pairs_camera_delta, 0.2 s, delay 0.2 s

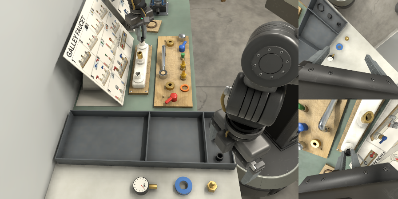R -34 -275 1068, 7 62 78, -82 48 -31, 16. L 182 127 551, 7 62 78, 42 69 -58, 110. Camera 761, -7 -62 -78

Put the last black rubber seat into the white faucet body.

R: position x=+1 y=+4 z=+5 grip=-4 | L: position x=+0 y=+0 z=+0 rotation rx=+0.0 ry=-0.1 rz=-0.1
